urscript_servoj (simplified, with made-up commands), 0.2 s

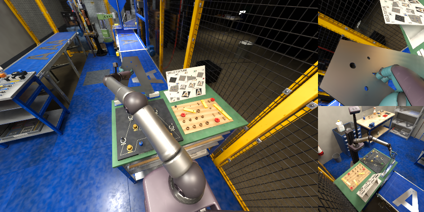R joints -24 63 -3 37 100 -57 22, 874 154 350, 100 0 0, 0 -93 -36, 59, tips 13 13 124, 19 93 124, 6 82 124, -10 43 55, -22 41 51. Torso joints 722. Base. Camera 24 132 758, 66 -20 -72, -29 -96 0
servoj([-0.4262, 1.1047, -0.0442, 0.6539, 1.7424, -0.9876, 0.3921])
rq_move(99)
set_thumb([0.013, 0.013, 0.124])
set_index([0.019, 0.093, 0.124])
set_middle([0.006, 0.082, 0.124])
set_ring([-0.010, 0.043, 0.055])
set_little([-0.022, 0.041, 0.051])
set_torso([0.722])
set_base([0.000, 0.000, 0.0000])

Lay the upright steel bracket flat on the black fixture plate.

servoj([-0.4263, 1.1009, -0.0442, 0.6475, 1.7373, -0.9975, 0.3524])
rq_move(138)
set_thumb([0.017, 0.042, 0.119])
set_index([0.022, 0.072, 0.125])
set_middle([0.006, 0.071, 0.122])
set_ring([-0.010, 0.043, 0.056])
set_little([-0.022, 0.041, 0.050])
set_base([0.000, 0.000, -0.0007])
